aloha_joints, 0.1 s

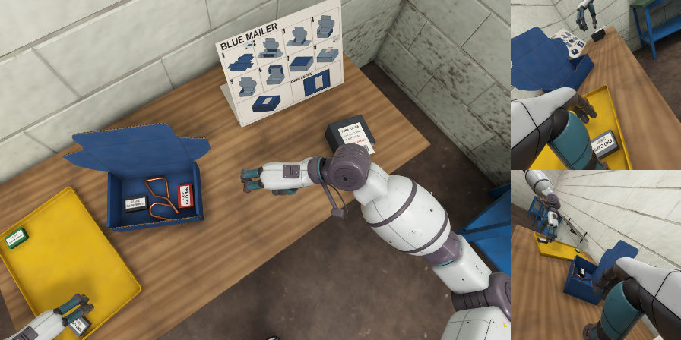R joints 34 58 -7 118 94 -59 -36, 607 -273 173, 18 29 -94, 47 81 34, 59, tips 21 18 153, 30 98 154, 6 98 154. L joints 50 86 -50 122 95 -39 -36, 504 348 58, 1 0 -100, -49 87 0, 99, tips 22 2 153, 30 -118 155, 6 -117 154. Torso joints 467. Base. Camera 406 -161 978, 30 -13 -94, -41 -91 0
[0.879, 1.496, -0.870, 2.132, 1.664, -0.687, -0.636, 0.83, 0.022, 0.002, 0.153, 0.030, -0.118, 0.155, 0.006, -0.117, 0.154, 0.588, 1.017, -0.115, 2.058, 1.641, -1.021, -0.624, 0.50, 0.021, 0.018, 0.153, 0.030, 0.098, 0.154, 0.006, 0.098, 0.154, 0.467, 0.000, 0.000, 0.000]

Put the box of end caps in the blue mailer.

[0.868, 1.490, -0.876, 2.124, 1.656, -0.675, -0.643, 0.70, 0.022, -0.008, 0.153, 0.030, -0.108, 0.155, 0.006, -0.108, 0.154, 0.588, 1.017, -0.115, 2.058, 1.641, -1.021, -0.624, 0.50, 0.021, 0.019, 0.153, 0.030, 0.098, 0.154, 0.006, 0.098, 0.154, 0.467, 0.000, 0.000, 0.000]
